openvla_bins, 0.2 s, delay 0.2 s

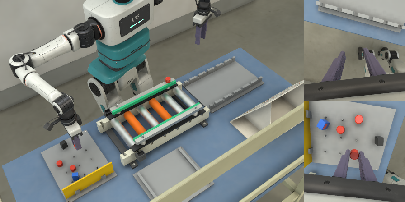R -326 187 1423, 2 68 73, -55 -60 58, 25. L 262 -335 1776, 2 67 74, -55 62 -55, 52. Base. Camera 1248, -2 -68 -74

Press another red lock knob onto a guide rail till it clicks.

128 128 128 128 128 128 32 128 128 128 128 128 128 102 128 128 128
